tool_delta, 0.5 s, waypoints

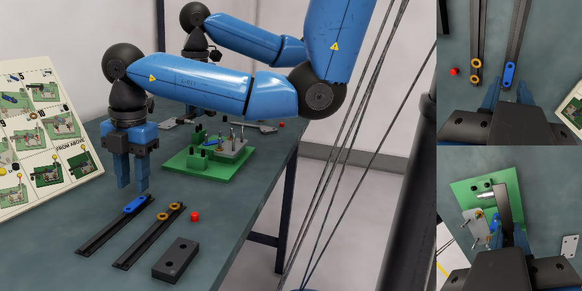R -53 247 857, 0 100 0, -91 0 42, 20. L -157 318 589, 0 100 0, -93 0 38, 33. Base. Camera 379, 1 37 93, 100 -3 0

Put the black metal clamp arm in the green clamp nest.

R551457515501500498481 L500500500 B500500500
